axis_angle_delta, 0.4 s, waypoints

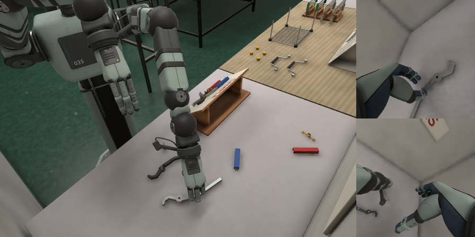R 551 71 330, 0 0 -100, 100 0 0, 81, tips 13 -10 103, 18 89 104, 3 89 105, -11 90 102. L 683 153 35, 3 0 -100, -98 19 -3, 24, tips 13 -21 104, 20 -57 105, 5 -58 105, -8 -34 55. Base. Camera 1021 40 675, -69 21 -69, 38 92 -11

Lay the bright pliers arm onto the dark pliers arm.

right position: -0.1 0.0 0.1
left position: 0.0 0.1 -2.3; rotation: -0.14 -0.21 0.97 0.7; gripper: 2.4; thumb: 0.0 0.0 0.0; index: 0.0 0.0 0.0; middle: 0.0 0.0 0.0; ring: 0.0 0.0 0.0
base: 0.0 0.0 0.0
